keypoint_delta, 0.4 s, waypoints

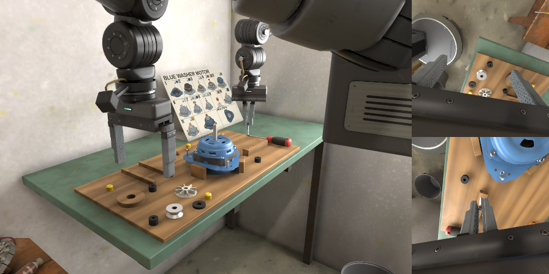R 139 283 998, 0 100 1, -99 0 16, 8. L -118 225 522, 0 100 0, -84 0 54, 110. Base. Camera 430, 0 32 95, 100 1 0

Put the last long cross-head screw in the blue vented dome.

R411476359495500511505501491 L500500500 B500500500
